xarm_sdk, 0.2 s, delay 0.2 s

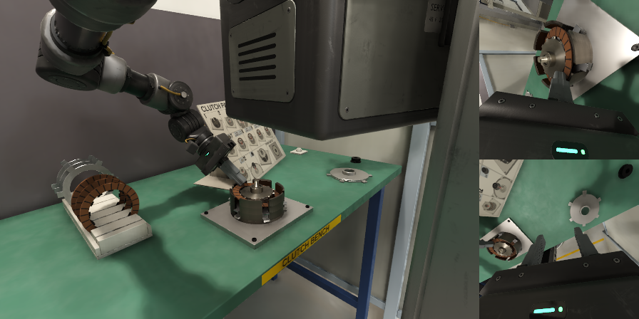R 442 -282 242, 0 0 -100, 0 -100 0, 58. L 390 38 82, -57 -47 -67, 52 43 -74, 0. Base. Camera -177 302 328, 87 -40 -29, -43 -90 -4
right.set_servo_cartesian([442.0, -281.6, 242.3, 179.8, -0.1, -0.2])
right.set_gripper_position(445)
left.set_servo_cartesian([389.9, 38.0, 82.0, -132.0, -0.1, 129.6])
left.set_gripper_position(0)
base.move(0.0, 0.0, 0.0)

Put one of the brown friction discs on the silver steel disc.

right.set_servo_cartesian([442.4, -281.5, 242.0, 179.8, -0.1, -0.2])
left.set_servo_cartesian([405.0, 45.6, 99.8, -132.0, -0.1, 129.6])
